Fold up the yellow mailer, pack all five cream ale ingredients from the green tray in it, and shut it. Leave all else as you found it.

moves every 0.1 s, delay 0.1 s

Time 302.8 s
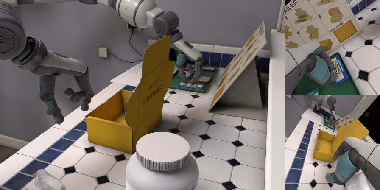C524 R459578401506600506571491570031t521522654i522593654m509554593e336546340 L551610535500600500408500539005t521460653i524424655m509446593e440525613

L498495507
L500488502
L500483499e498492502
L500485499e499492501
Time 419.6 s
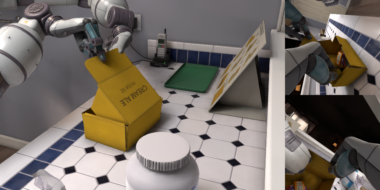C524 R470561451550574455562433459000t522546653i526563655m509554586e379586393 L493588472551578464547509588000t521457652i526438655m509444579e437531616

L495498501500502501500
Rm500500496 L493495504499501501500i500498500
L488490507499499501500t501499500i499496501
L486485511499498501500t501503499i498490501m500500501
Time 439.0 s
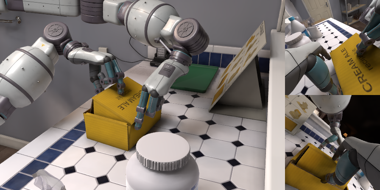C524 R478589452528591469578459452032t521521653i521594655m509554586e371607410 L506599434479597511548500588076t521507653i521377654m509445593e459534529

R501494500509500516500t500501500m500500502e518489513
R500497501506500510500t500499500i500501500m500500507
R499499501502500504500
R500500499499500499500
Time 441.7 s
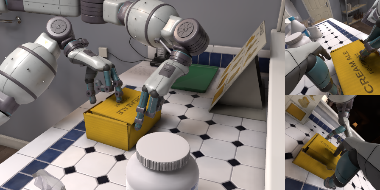C524 R472596456515596476583475450056t521507653i521614654m509554593e370610414 L506599433479597511548500588076t521507653i521377654m509445593e459534528

R500503500i501494501
Ri501494501
Ri501493501
hold
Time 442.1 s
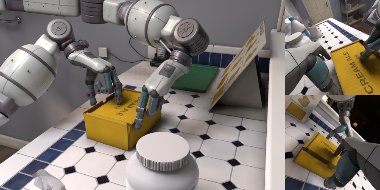C524 R472597456515596476583475450055t521507653i522611655m509554593e370610414 L506599433479597511548500588076t521507653i521377654m509445593e459534528

Rt500501500i500498500
R501501499499500499500t500505500i500496500
R503501498499499497500t500508500i500493500
R504501497498499496500t500510500i500491500
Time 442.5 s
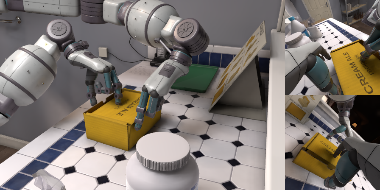C524 R473597455518595475582472451046t521513653i521605655m509554593e369611413 L506599433479597511548500588076t521507653i521377654m509445593e459534528

R504501497498500496500t500511500i500490500e498499493 L499500501
R503501498498500496500t500509500i500489500 L498500501
R503501498498500496500t500501500i500498500 L498501501
R501501499498500497500t501509499i502489499m500500497 L498501501
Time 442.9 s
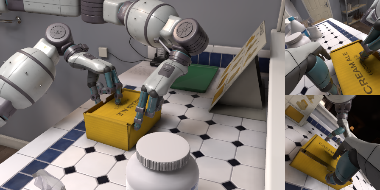C524 R474597454523593471580465452034t521521653i521598655m509554593e368610411 L506599434479597511548500588076t521507653i521377654m509445593e459534529

R500501500499500497500t502520496i503479496m500499496 L498500502t501499501
Rt502527494i504473494m500499496 L498500502
R500501501t502521495i503481496m500500496 L498500502i501501501
Rt501513498i502489499m500500496
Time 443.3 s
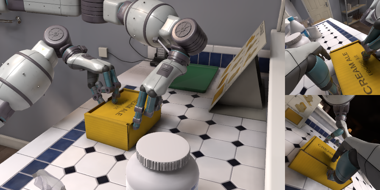C524 R474596454526592471579462452011t522535651i524581652m509553588e367611410 L505599434479597511548500588076t520507653i521377654m509445593e459534531

R501504500500500501500t500505500i500497501m500500496 L500501501t502499500
Rt500500501i499502501m500500496
Rt500498501i499504501m500500497 L500501500
Rt500502500i500501501m500501498 Li500501500
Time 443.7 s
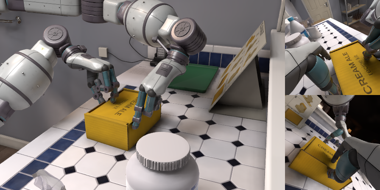C524 R473596455526592470579462452012t522535652i523580653m509554583e367611410 L505599434479597511548500588075t520507653i521377655m509445593e459534531

Rt500501500i500502501 Lt503500500
R501504499t500500501i500502501m500501501 Lt502498500
R499502500t500492501i499510502m500500503 L503500499t501495500i500501499
R496498502t499478501i498523502 L506498498i500500499
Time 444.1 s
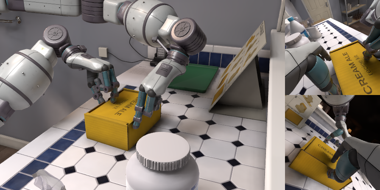C524 R473596455526592471580463452020t522530653i523587655m509554584e367611410 L505599434479597511548500588068t521504653i521384656m509445593e459535531

R493491503t499469500i498530500m500499509 L508491496i500498498
R489482504500499500500t500475499i499523499m500501508 L509483497500500499500i500496498
R483476502499495500500t500486499m500501506e502493491 L509473506499499496500i500495498
R479474498497491500500e497492481 L509465518497499494500t500499500i500491498
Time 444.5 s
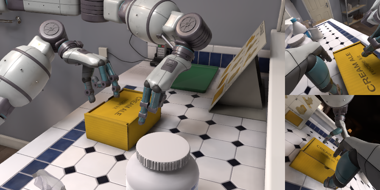C524 R469590456527592471581462455061t521503653i521614654m509555592e368610409 L509592434481598511548500588066t521502653i521386657m509445593e459531529

R477473494497489499500e493493476 L509461526496498493500t500489501i500501500m500500498
R477475491498487500500e489496474 L508463528496497494500t500501500i500493498m499500500
R478478486501486501500e485497472 L505469533496497495500t500503500i500499499m500500501e500482549
R479480481504485502500e481498471 L502473539496496495500i500498498
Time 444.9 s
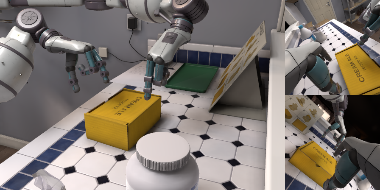C524 R459579453533591474587461472064t521501653i521615654m509555593e364607399 L512577446490599504544500590067t521500654i521381655m508445592e461523548

R480483479505484503500e478499470 L498480545497496496500t500495501i500503501m500500499
R480484479505484503500e477499471 L496484549497495497500t501485501i501512502m500501496
R481485479506485503500e476497472 L497486551497495498500t500501500i500500499m500501500
R482485479506485503500 L497486551497495498500t500498500i500504500m500500499
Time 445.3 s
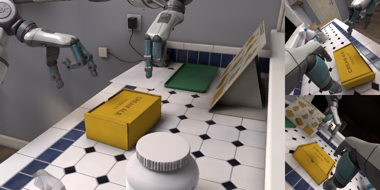C524 R451573445533594488593465490064t521501653i521615654m509555593e354607386 L512569466496600500538502593055t522493654i522389656m509446591e457519574

R483485478506485503500 L496486550498495498500t499509499i499493498m500499502
R484487479506486503500 L496488547498495498500t500506499i500496499
R489491487504491502500 L497492529i500496499m500500502
L499498510
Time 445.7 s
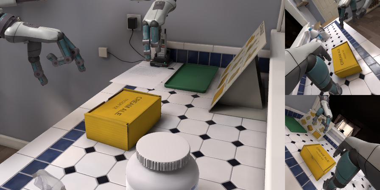C524 R443567438531595501595469506064t521501653i521615654m509555593e345605377 L510564484500600496532504595067t521501653i521382655m509446593e451519593

R501500499501500500500
L502502499
R501501499
hold
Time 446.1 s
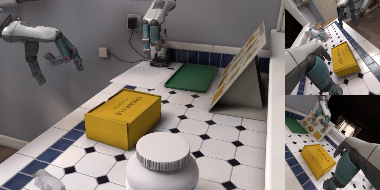C524 R444567438531595502595468505064t521501653i521615654m509555593e345605377 L511564484499600497532504595067t521502653i521382655m509446593e451519593

hold
L500499501
hold
hold
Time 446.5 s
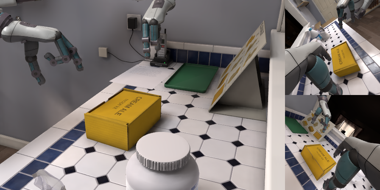C524 R444567438531595502595468505064t521501653i521615654m509555593e345605377 L511564484499600497532504595067t521502653i521382655m509446593e451519593

hold
hold
hold
hold
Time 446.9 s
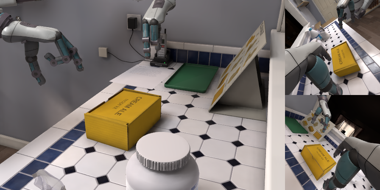C524 R444567438531595502595468505064t521501653i521615654m509555593e345605377 L511564484499600497532504595067t521502653i521382655m509446593e451519593

hold
hold
hold
hold
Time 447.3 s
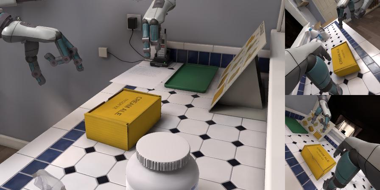C524 R444567438531595502595468505064t521501653i521615654m509555593e345605377 L511564484499600497532504595067t521502653i521382655m509446593e451519593

done
